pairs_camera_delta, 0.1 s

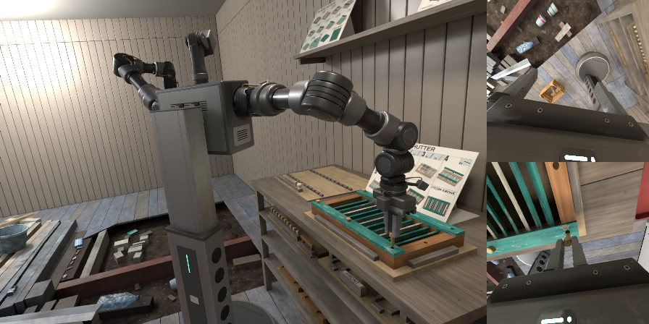R 437 204 806, 10 97 23, 30 19 -93, 16. L -409 -265 1659, 10 97 24, 83 5 -56, 110. Base. Camera 560, -11 -97 -24

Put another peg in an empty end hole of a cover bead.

R: position x=+3 y=+7 z=+3 rotation rx=+0.0 ry=+0.0 rz=-0.1 grip=-15 | L: position x=+0 y=+0 z=+0 | base forward=+0 left=+0 turn_left=+0.0
